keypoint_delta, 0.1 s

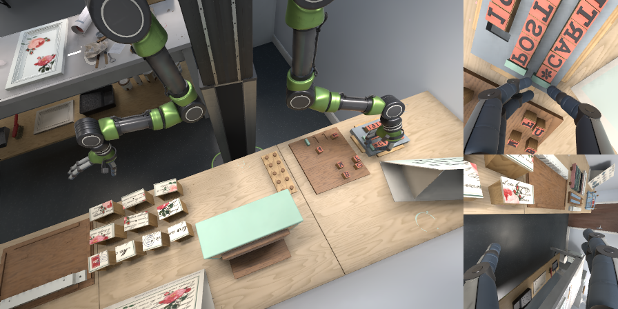R -624 716 306, -67 65 -36, -57 -76 -31, 126, tips 0 -75 146, 12 74 147, -12 74 147. L 576 893 467, -3 100 3, 70 4 -71, 21, tips 0 19 145, 12 -22 147, -12 -18 147. Base. Camera 1799, -9 89 45, 100 10 0

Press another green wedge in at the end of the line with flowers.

R500500500500500500500500500i500500500m500500500 L499501501495500504506501490t500495500i500505500m500505500 B500500500
